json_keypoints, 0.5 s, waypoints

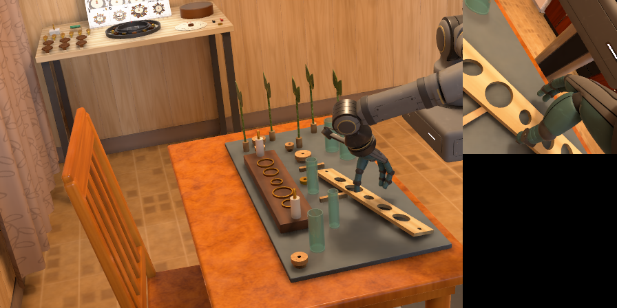R 336 134 56, 17 6 -98, -92 -35 -18, 65, tips 12 0 105, 18 78 105, 4 78 105. Base. Camera 752 1483 845, -6 -90 -43, -99 12 -11
{"arm": {"points": [316.2, 127.3, 174.5, 375.6, 149.3, 64.0, 297.3, 119.5, 48.8], "thumb": [12.3, 0.3, 104.5], "index": [18.0, 78.0, 105.1], "middle": [3.6, 78.1, 105.1]}, "base": [0.0, 0.0, 0.000]}

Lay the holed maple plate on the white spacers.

{"arm": {"points": [323.0, 128.4, 144.2, 381.9, 151.5, 33.7, 303.3, 121.7, 18.6], "thumb": [12.4, 0.2, 104.5], "index": [18.0, 77.6, 105.1], "middle": [3.6, 77.8, 105.1]}, "base": [0.2, 0.1, 0.000]}
